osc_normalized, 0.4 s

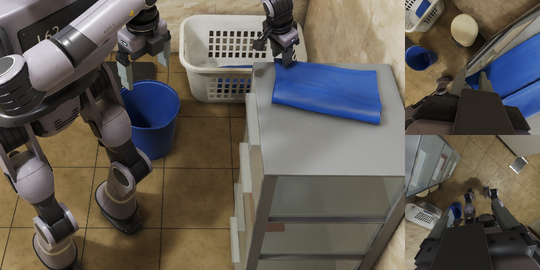R 336 61 440, 0 0 -100, 0 -100 0, 94. L 386 513 232, 4 24 -97, 99 -17 0, 34. Camera 1005 -476 1258, -43 47 -77, 71 70 3

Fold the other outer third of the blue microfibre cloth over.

[0.000, 0.000, 0.000, 0.000, 0.000, 0.000, -1.00, 0.040, -0.057, 0.000, 0.000, 0.000, 0.000, 0.28]
